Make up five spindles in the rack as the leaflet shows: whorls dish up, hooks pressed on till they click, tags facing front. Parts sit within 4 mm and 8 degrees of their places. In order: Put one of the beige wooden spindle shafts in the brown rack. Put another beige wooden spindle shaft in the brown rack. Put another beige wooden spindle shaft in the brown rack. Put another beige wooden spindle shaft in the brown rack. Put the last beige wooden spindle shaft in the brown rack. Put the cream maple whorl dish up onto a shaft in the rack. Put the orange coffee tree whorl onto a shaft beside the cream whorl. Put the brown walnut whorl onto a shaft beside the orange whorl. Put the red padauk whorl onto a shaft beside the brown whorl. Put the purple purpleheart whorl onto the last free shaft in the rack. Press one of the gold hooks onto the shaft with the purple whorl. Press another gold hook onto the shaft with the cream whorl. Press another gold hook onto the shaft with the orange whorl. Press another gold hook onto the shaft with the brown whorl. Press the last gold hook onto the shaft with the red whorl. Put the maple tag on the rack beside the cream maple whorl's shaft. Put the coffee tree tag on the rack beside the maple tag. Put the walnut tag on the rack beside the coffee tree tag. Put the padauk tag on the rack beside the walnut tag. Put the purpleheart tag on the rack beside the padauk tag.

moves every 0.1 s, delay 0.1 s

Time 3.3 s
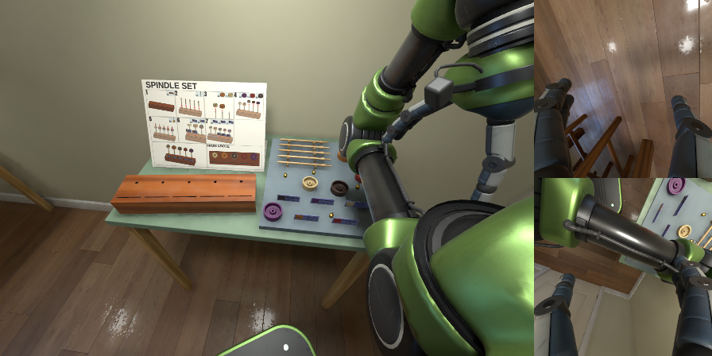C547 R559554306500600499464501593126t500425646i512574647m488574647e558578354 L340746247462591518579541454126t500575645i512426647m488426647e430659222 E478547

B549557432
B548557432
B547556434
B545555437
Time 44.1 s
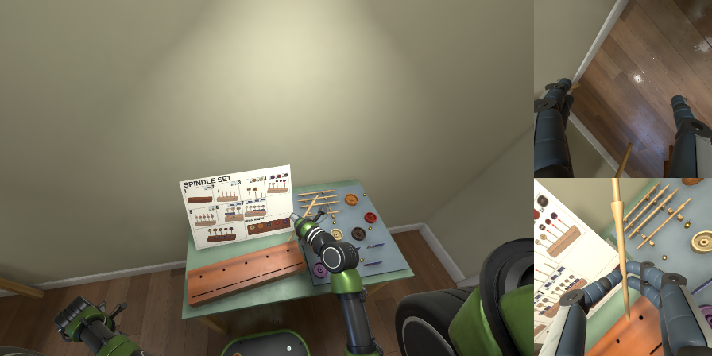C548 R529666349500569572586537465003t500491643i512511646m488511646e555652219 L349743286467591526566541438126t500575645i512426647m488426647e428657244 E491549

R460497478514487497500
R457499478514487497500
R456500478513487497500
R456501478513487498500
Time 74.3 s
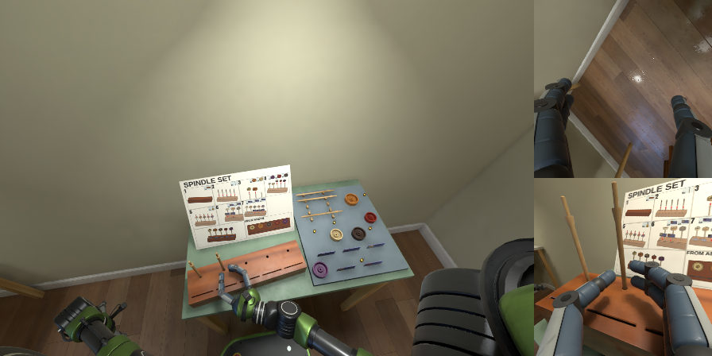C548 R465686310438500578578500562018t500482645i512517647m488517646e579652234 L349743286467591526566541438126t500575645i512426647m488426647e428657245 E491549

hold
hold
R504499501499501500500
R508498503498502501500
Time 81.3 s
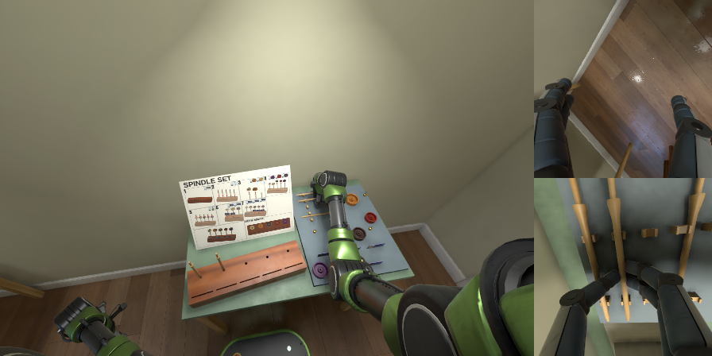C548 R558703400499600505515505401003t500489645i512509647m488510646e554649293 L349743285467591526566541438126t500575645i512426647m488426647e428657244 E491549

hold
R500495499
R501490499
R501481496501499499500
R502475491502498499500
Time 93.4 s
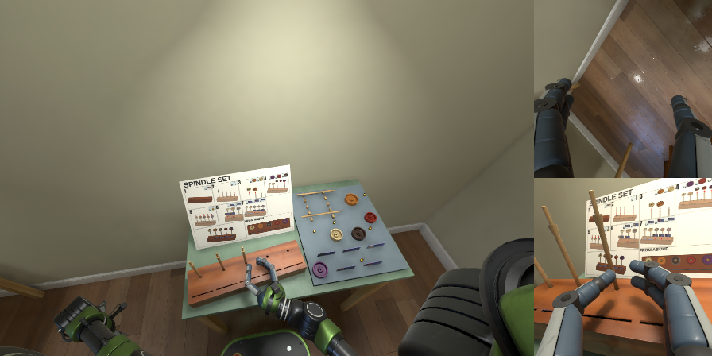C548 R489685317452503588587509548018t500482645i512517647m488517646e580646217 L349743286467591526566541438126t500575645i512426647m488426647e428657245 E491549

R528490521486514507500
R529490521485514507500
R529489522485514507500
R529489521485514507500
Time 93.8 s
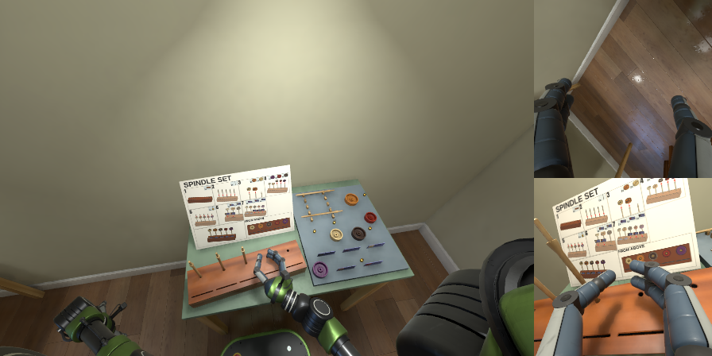C548 R498682324465515592592523531018t500482645i512517647m488517646e577644212 L349743286467591526566542438126t500575645i512426647m488426647e428657245 E491549

R528489520485514507500
R528489520485514507500
R528489520485514507500
R528489521485514507500
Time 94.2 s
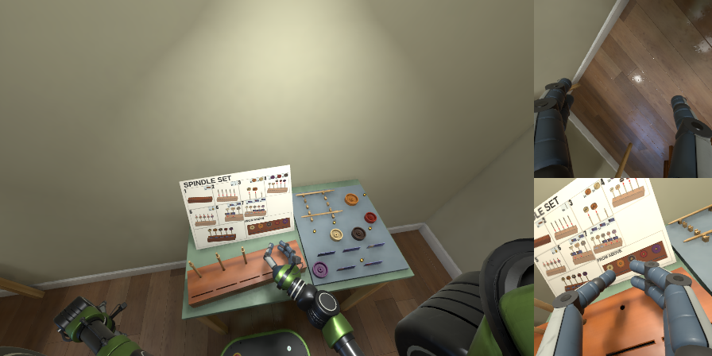C548 R508679331478530593593535511018t500482645i512517647m488517646e573643207 L349743286467591526566542438126t500575645i512426647m488426647e428657245 E491549

R528489521485514508500
R528490522485514508500
R528492522485514507500
R528494524485514507500
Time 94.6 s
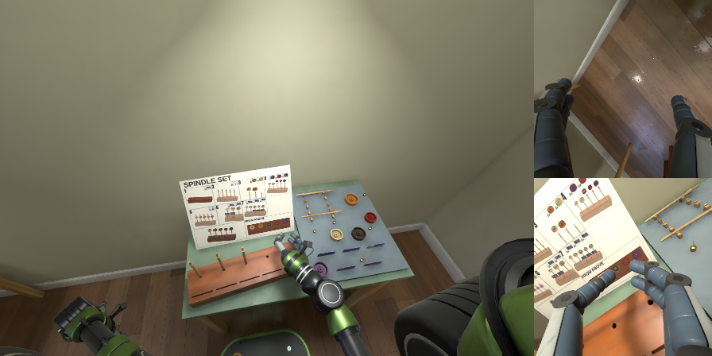C548 R518676339489545589590543489018t500482645i512517647m488517646e565644206 L349743286467591526566542438126t500575645i512426647m488426647e428657245 E491549

R527496526485514507500
R526500529484514507500
R525503530484514507500
R525506532484514507500
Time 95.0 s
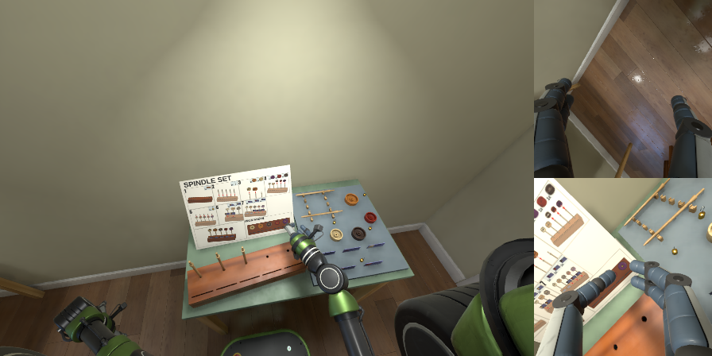C548 R527675348499559581583546468018t500482645i512517647m488517646e558648212 L349743286467591526566541438126t500575645i512426647m488426647e428657245 E491549

R525508532485514507500
R524508533485514507500
R523507534485514507500
R523507534484515507500
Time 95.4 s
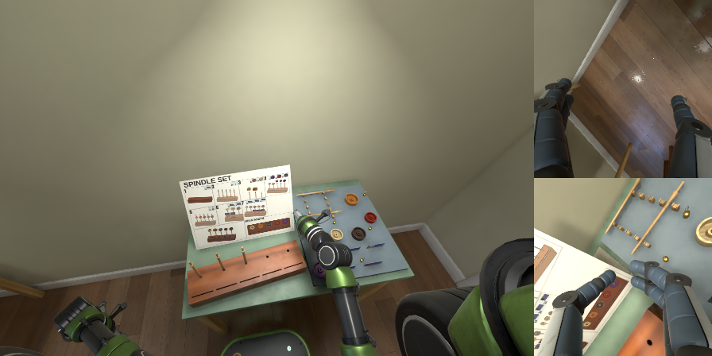C548 R536677358505573568572545447018t500482645i512517647m488517646e553654225 L349743286467591526566541438126t500575645i512426647m488426647e428657244 E491549

R522507534484514507500
R522508533484514507500
R522508533485514507500
R524507533485514507500
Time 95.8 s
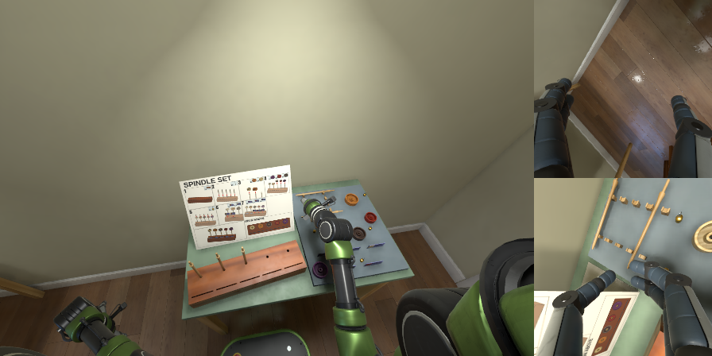C548 R544681370508585552558539428018t500482645i512517647m488517646e551658243 L349743286467591526566541438126t500575645i512426647m488426647e428657244 E491549

R524507534485514507500
R524507535485514507500
R523508535485513507500
R520509536486513506500
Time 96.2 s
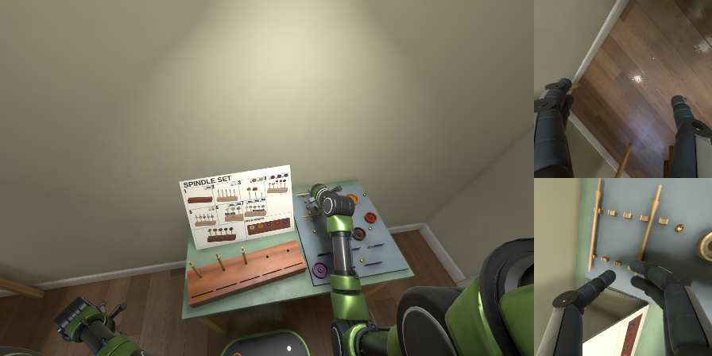C548 R552684381508593535542529414018t500482645i512517647m488517646e551658263 L349743286467591526566541438126t500575645i512426647m488426647e428657244 E491549

R516511536486512506500
R509515538487512506500
R503519539488511505500
R499522538490509505500
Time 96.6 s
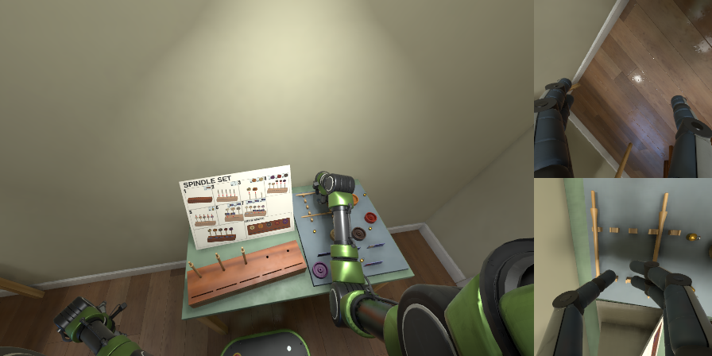C548 R558688393504598517526516405018t500482645i512517647m488517646e553653282 L349743285467591526566541438126t500575645i512426647m488426647e428657244 E491549

R498524535492508504500
R498525525495505503500
R499525514497503501500
R499520504
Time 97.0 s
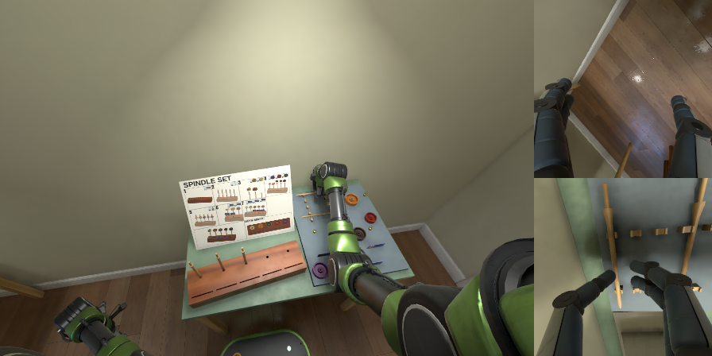C548 R557697406500600506516506401018t500482645i512517647m488517646e554646298 L349743285467591526566541438126t500575645i512426647m488426647e429657244 E491549

R499514501
hold
hold
hold
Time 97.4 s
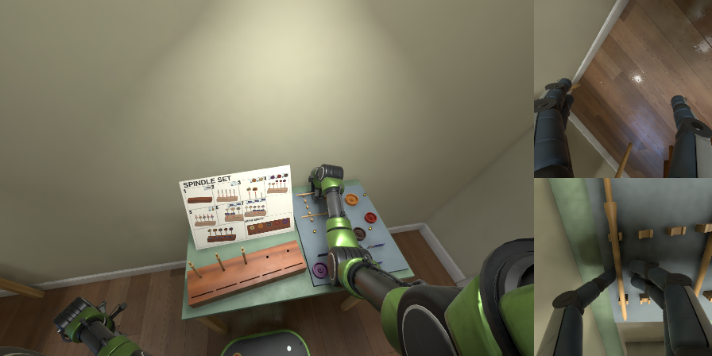C548 R557703407500600505515505401018t500482645i512517647m488517646e554645300 L349743285467591526566542438126t500575645i512426647m488426647e429657244 E491549

R501500499
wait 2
R500499501
R500499502
hold
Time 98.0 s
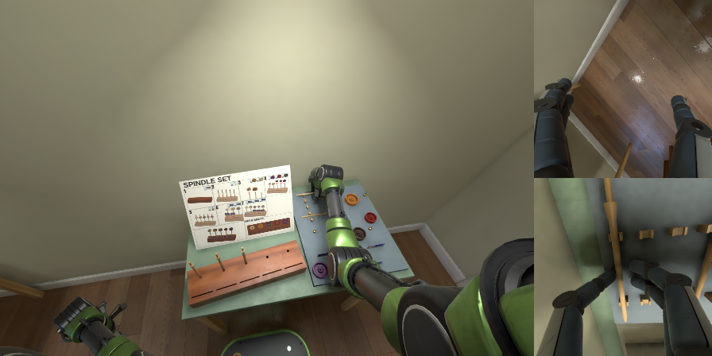C548 R557703407500600505515505401018t500482645i512517647m488517646e554645300 L349743285467591526566541438126t500575645i512426647m488426647e428657244 E491549

hold
R500499500
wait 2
Rt500504500i500495499m500497500
Ri500494499
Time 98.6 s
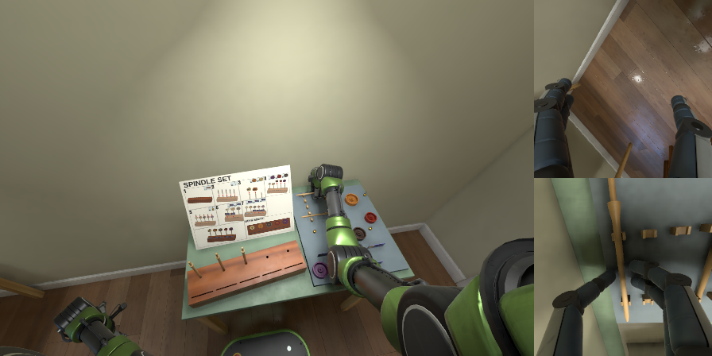C548 R557703408500600505515505401018t500482645i512517647m488517646e554644301 L349743285467591526566541438126t500575645i512426647m488426647e429657244 E491549

Rt500504500m500496500
Rt500504500i500495500m500496500
Rt500504500i500496500
Rt500504500i500496500m500496500
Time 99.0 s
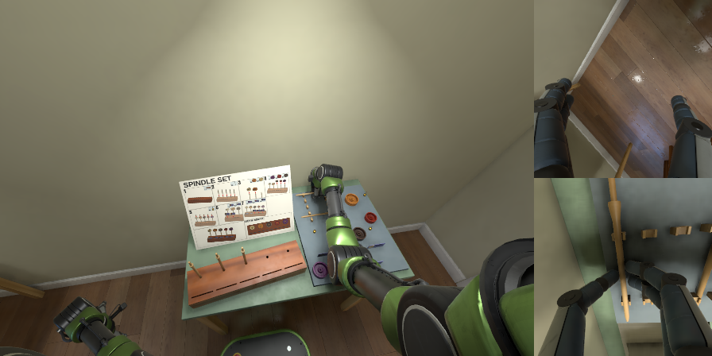C548 R557703408500600505515505401008t500487645i512511646m488513646e554644301 L349743285467591526566541438126t500575645i512426647m488426647e429657244 E491549

Rt500499500i500501500m500496501
Rt500499500i500501500
Rt500503499i500497499m500500499
Rt500508497i500494498m500498498
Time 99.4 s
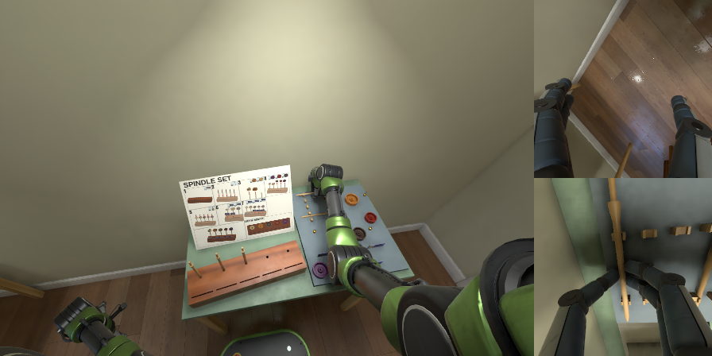C548 R557703408500600505515505401007t500487646i512511647m488510647e554644301 L349743285467591526566541438126t500575645i512426647m488426647e429657244 E491549

Rt500512496i500491497m500494497
Rt500511496m500493497
Ri500491497
Rt500509496i500490496m500493497
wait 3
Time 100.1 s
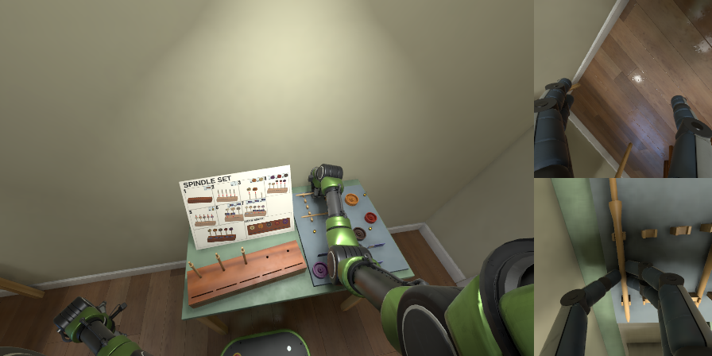C548 R557703408500600505515505401003t500490645i512510647m488510646e554644301 L349743285467591526566541438126t500575645i512426647m488426647e429657244 E491549

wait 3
R501495499
R501490498
R502481494501500500500
R502476489502499499500
R503476477504497498500
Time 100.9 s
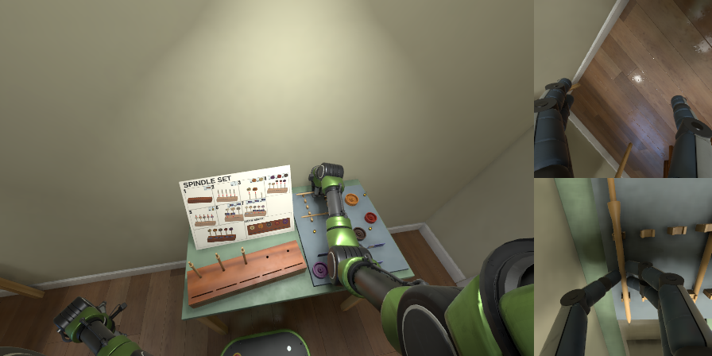C548 R557700407500600505515505401003t500490645i512510647m488510646e554645300 L349743285467591526566541438126t500575645i512426647m488426647e429657244 E491549

R504480465506495497500
R505484454507493497500
R506484451507493496500
R506485450507492496500
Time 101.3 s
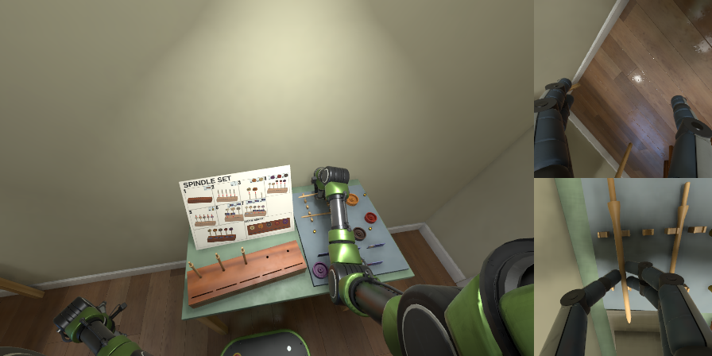C548 R558693398502599512520511403003t500490645i512510647m488510646e553651288 L349743285467591526566541438126t500575645i512426647m488426647e429657244 E491549

R506486452507493495500
R504487454508492496500
R502487457509492495500
R498487461510491495500
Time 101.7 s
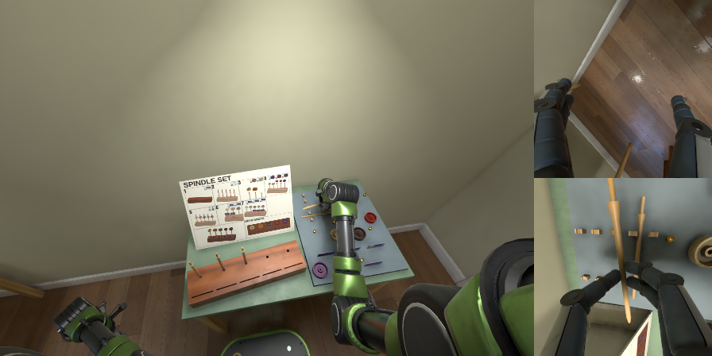C548 R560688382506598521529518406003t500490645i512510647m488510646e552657270 L349743285467591526566541438126t500575645i512426647m488426647e428657244 E491549

R493487465511490494500
R488487470512489494500
R484487474512488493500
R480487477513488493500
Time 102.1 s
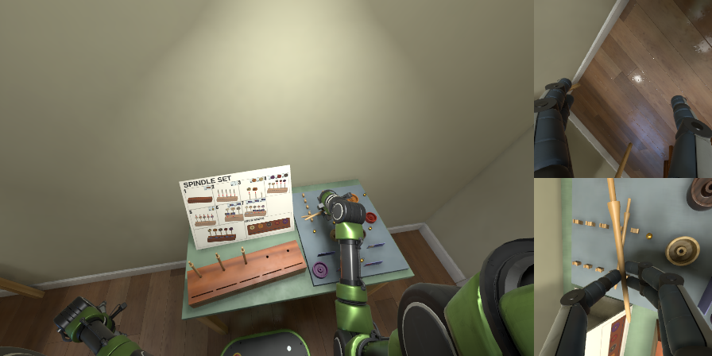C548 R558683370510593535541528413003t500490645i512510647m488510646e551658252 L349743286467591526566541438126t500575645i512426647m488426647e428657244 E491549

R478487479514487492500
R477487481515487492500
R477487481515487492500
R476487482515487493500
